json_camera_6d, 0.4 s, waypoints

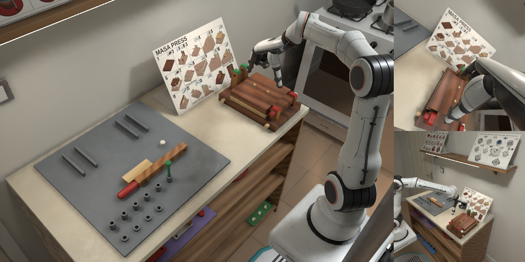R 269 -223 1451, 3 73 68, -70 -48 54, 94, tips 21 -13 176, 21 142 178, 9 62 105, -14 57 93, -31 56 81. Base. Camera 1070, 1 -71 -71
{"arm": {"position": [0.269, -0.223, 1.451], "rotation": [-0.718, 0.491, -0.493, -0.695, -0.476, 0.539], "gripper": 0.094, "thumb": [0.021, -0.013, 0.176], "index": [0.021, 0.142, 0.178], "middle": [0.009, 0.062, 0.105], "ring": [-0.014, 0.057, 0.093], "little": [-0.031, 0.056, 0.081]}, "base": [0.000, 0.000, 0.000]}

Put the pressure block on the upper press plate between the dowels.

{"arm": {"position": [0.144, -0.157, 1.367], "rotation": [-0.379, 0.663, -0.646, -0.916, -0.170, 0.363], "gripper": 0.095, "thumb": [0.021, -0.012, 0.176], "index": [0.021, 0.145, 0.177], "middle": [0.009, 0.062, 0.105], "ring": [-0.014, 0.057, 0.094], "little": [-0.030, 0.056, 0.084]}, "base": [0.000, 0.000, 0.000]}
